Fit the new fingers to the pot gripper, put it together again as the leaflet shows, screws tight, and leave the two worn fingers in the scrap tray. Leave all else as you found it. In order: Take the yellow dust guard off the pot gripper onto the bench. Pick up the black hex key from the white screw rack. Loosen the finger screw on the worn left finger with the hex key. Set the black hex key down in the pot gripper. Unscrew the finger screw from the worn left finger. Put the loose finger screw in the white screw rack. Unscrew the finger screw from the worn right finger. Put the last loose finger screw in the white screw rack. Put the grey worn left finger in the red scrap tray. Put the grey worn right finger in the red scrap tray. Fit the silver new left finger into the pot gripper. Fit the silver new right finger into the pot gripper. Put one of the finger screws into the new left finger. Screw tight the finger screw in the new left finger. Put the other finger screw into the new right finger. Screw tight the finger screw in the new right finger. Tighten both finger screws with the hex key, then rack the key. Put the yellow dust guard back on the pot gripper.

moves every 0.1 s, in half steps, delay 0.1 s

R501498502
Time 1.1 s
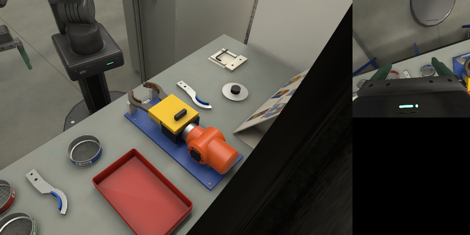C549 R382623398500600500586500551110e403524478

B503504500
B511514500
R504500501 B521526500
B529536500
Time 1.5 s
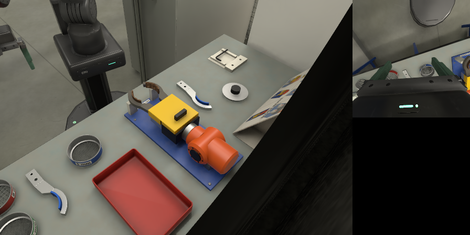C549 R386623397501600500586499550110e405523478

B532542500
B531541500
B527535500
B519524500
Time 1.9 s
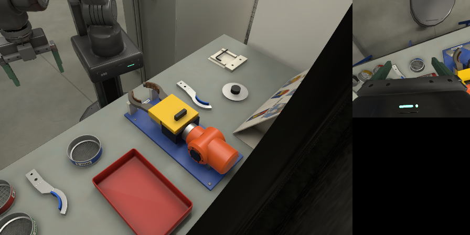C549 R409623394500600500586500551110e426523475

B509511500
hold
hold
hold
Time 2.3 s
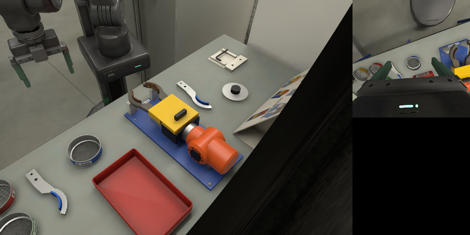C549 R414623394500600500586500550110e434523474

hold
hold
hold
R513500504500496500500
R532502505500490500497
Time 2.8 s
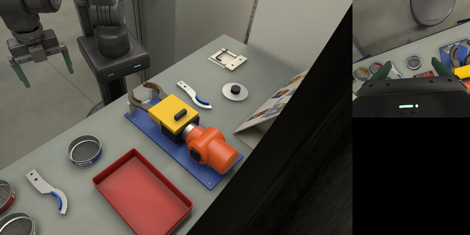C549 R414623394500600500586500550110e434524474

R550504507500482500500
R562508508500478500494
R572508509500474500500
R579508509500472500497
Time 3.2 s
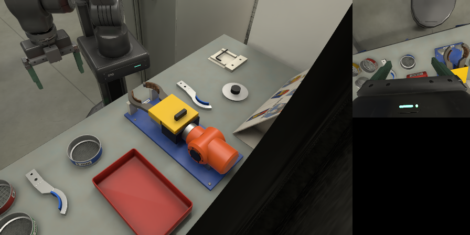C549 R423624394500600501580500560104e437523475

R583510510500472500500
R585510509498472499500
R587510510499472498500
R584510511501470498495
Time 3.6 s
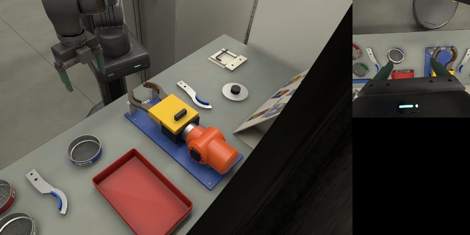C549 R443627396500600500564500577101e443523477

R584510511501470498500
R585510509500472500497
R583510508500472500500
R581510510501472498500
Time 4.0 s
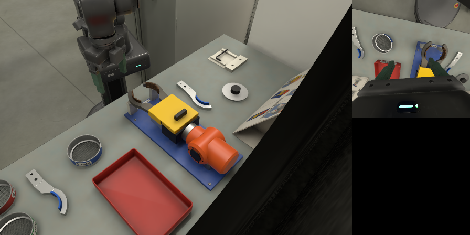C549 R459629397500600500548500588093e447524476

R570510509501476498500
R558508507501480498497
R543504504499484498500
R530502503498488499500
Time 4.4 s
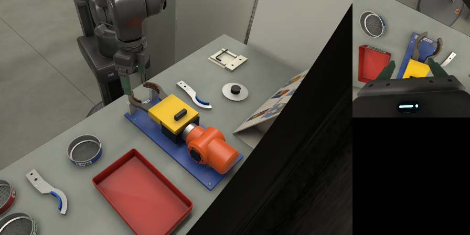C549 R475631399500600501531499595090e452525474

R515500505500494500500
R505500504
hold
hold
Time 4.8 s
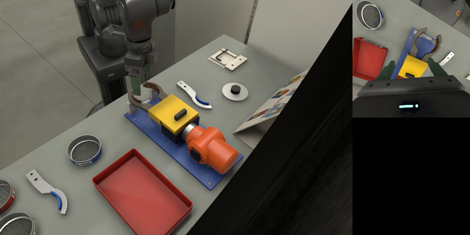C549 R479632399500600501525500597090e454525474

hold
hold
R498498501
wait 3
R504500499500494500497
R511502497500488500500
R518504495500482500500
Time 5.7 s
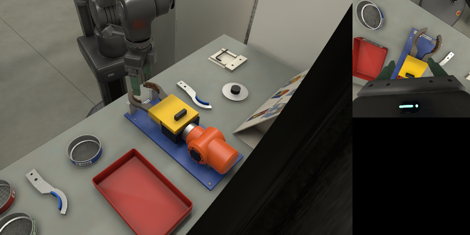C549 R479632399500600501524499597090e454525473

R523506492500476500493
R528508490500470500500
R533508489500468500494
R533508489498468499500
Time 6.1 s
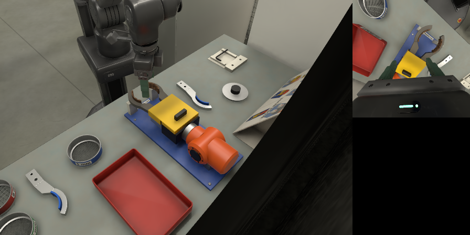C549 R484633397500600501507499600080e457527471

R532508491499466498496
R532508491501466498500
R531510488500466500495
R530510490500468500500
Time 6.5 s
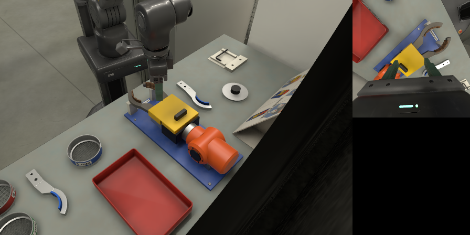C549 R492635394500600501482499598070e461529467

R532508491500468500495
R532508491498466499500
R532508491498466499495
R532508491500468500500
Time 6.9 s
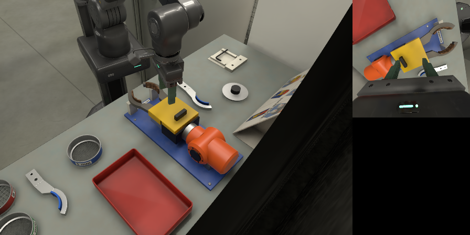C549 R499638391500600501458499591060e465532464

R530508490500468500497
R526508491501472498500
R521506494501476498500
R516504496500482500500
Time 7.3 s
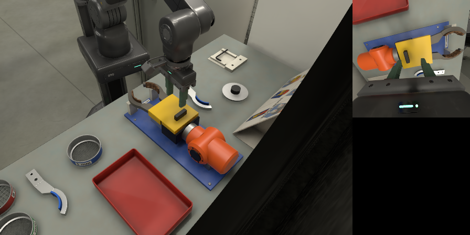C549 R505640389500600501438499578052e470534461

R511502497498488499500
R505500497498494499500
hold
R499498502
